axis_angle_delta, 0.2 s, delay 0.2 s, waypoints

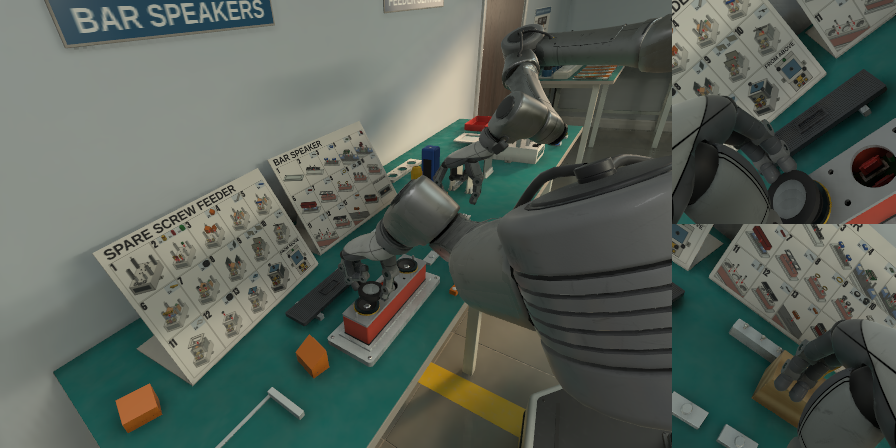R 517 -85 159, 2 0 -100, 99 -16 1, 59, tips 12 14 134, 25 89 135, 7 88 135, -11 44 71. L 593 271 121, 2 0 -100, -99 16 -2, 44, tips 14 -20 134, 25 -81 136, 7 -81 135, -11 -45 64. Base. Camera 347 744 565, 48 -73 -49, -86 -49 -11

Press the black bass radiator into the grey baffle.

right position: 0.0 0.0 0.0; rotation: 0.93 0.22 -0.30 0.3; gripper: 5.9; thumb: 0.0 0.0 0.0; index: 0.0 0.0 0.0; middle: 0.0 0.0 0.0; ring: 0.0 0.0 0.0
left position: -0.4 -6.1 -0.3; rotation: -0.18 0.90 -0.40 0.3; gripper: 3.0; thumb: 0.1 -0.6 -0.1; index: -0.1 0.3 -0.1; middle: -0.1 0.2 -0.1; ring: 0.0 0.0 0.0
base: 0.0 -0.1 0.0
